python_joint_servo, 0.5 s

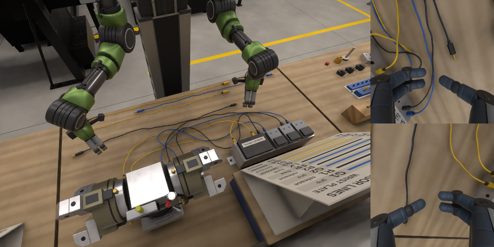R joints 34 -4 95 -24 -105 -63, 350 -427 66, 18 10 -98, 89 41 21, 22, tips 0 -20 129, 12 19 131, -12 19 131. L joints -1 -13 103 -16 -113 -31, 361 235 66, 21 -8 -98, -85 48 -22, 22, tips 0 20 129, 12 -19 130, -12 -19 131. Torso joints 818. Base. Camera 756 -206 691, -52 18 -84, 35 94 -1
right.servo_j([0.601, -0.074, 1.658, -0.423, -1.833, -1.096])
right.gripper.move(0.022)
right.move_thumb(0.000, -0.020, 0.129)
right.move_index(0.012, 0.019, 0.131)
right.move_middle(-0.012, 0.019, 0.131)
left.servo_j([-0.009, -0.228, 1.802, -0.273, -1.974, -0.549])
left.gripper.move(0.022)
left.move_thumb(0.000, 0.020, 0.129)
left.move_index(0.012, -0.019, 0.130)
left.move_middle(-0.012, -0.019, 0.131)
torso.move(0.818)
base.move(0.000, 0.000, 0.000)

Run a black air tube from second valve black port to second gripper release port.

right.servo_j([0.899, 0.008, 1.478, -0.373, -1.784, -0.915])
left.servo_j([-0.097, -0.328, 1.788, 0.016, -1.938, 0.033])
left.move_middle(-0.012, -0.020, 0.131)
